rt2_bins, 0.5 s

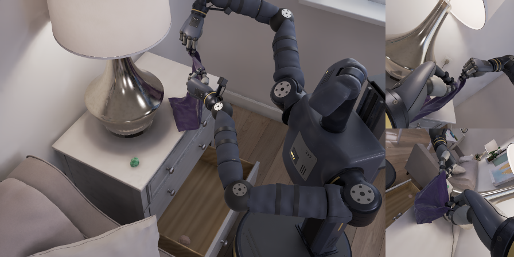R 326 -576 1008, 18 -4 -98, 56 82 7, 0, tips 18 51 120, 28 57 126, 5 40 119, -10 42 56, -22 42 51. L 329 -437 1012, -43 -89 -16, -89 45 -9, 0, tips 14 -39 125, 24 -48 125, 7 -50 126, -10 -43 56, -22 -42 51. Camera 692 661 2007, -19 -63 -75, -96 28 1

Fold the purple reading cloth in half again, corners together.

0 105 129 105 122 127 135 255 128 128 128 128 128 128 128 128 128 128 128 128 128 128 128 107 129 106 127 126 126 255 128 128 128 128 128 128 128 128 128 128 128 128 128 128 128
